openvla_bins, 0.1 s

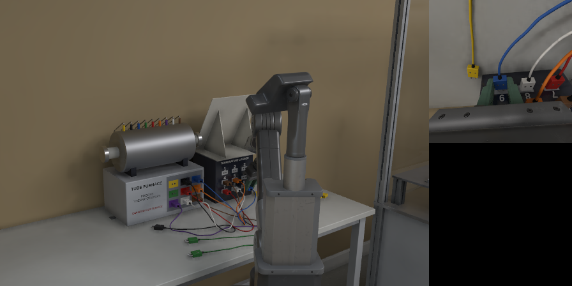R 157 195 2101, -31 73 61, -81 14 -57, 24. Base. Camera 781, 1 -97 -25

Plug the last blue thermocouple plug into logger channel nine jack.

127 128 129 128 128 128 0 128 128 128
